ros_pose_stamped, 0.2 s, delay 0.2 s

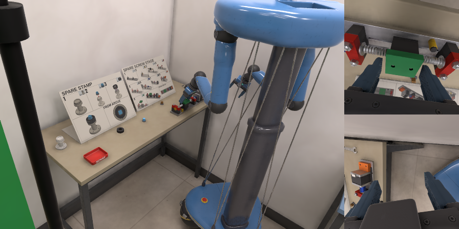R 392 -65 992, 43 20 -88, -52 -74 -42, 84. L 421 279 926, 34 27 -90, -62 78 0, 70. Base. Camera -1096 749 1782, 82 -21 -53, -20 -98 8
right_pose: {position: {x: 0.3917, y: -0.0654, z: 0.9920}, orientation: {x: -0.916, y: 0.319, z: -0.174, w: 0.171}}
right_gripper: {position: 0.0838}
left_pose: {position: {x: 0.4214, y: 0.2791, z: 0.9260}, orientation: {x: -0.320, y: 0.921, z: 0.074, w: 0.212}}
left_gripper: {position: 0.0701}
base: {forward: 0.0000, left: 0.0000, turn_left: 0.000}

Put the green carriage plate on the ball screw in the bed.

right_pose: {position: {x: 0.3917, y: -0.0654, z: 0.9920}, orientation: {x: -0.916, y: 0.318, z: -0.174, w: 0.170}}
left_pose: {position: {x: 0.4215, y: 0.2792, z: 0.9354}, orientation: {x: -0.320, y: 0.921, z: 0.073, w: 0.212}}
base: {forward: -0.0001, left: 0.0001, turn_left: 0.000}
